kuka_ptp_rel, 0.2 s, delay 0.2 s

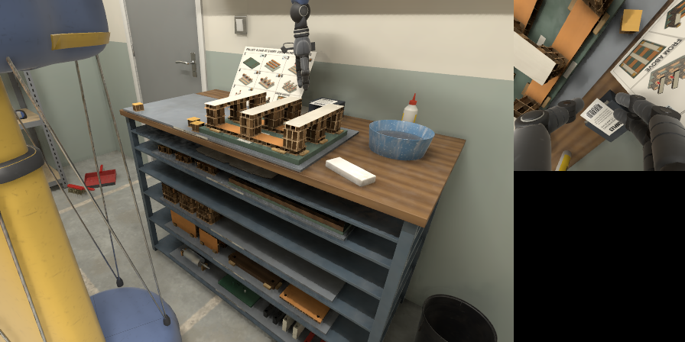R joints 93 60 -112 90 -76 -6 107, 754 -587 1036, 0 -15 -99, 97 22 -4, 51, tips 0 -37 176, 15 37 178, -15 36 178. Torso joints 921. Base. Camera -487 -734 1267, 85 24 -46, 28 -96 1

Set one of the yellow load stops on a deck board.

PTP_REL {A1 -2.51, A2 -1.93, A3 2.48, A4 -0.84, A5 1.88, A6 4.45, A7 -1.06}
GRIP(51.5)
